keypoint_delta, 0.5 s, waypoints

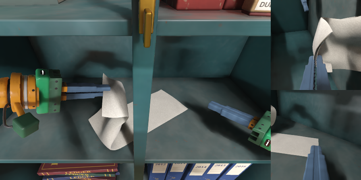R 220 270 275, -59 17 79, 80 -1 60, 0. L -77 210 269, 81 35 48, -30 94 -18, 3. Head 0 38. Camera 350, 0 61 79, 100 0 0

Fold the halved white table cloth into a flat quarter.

R500500500500500500500500500 L557519551494525480496535480
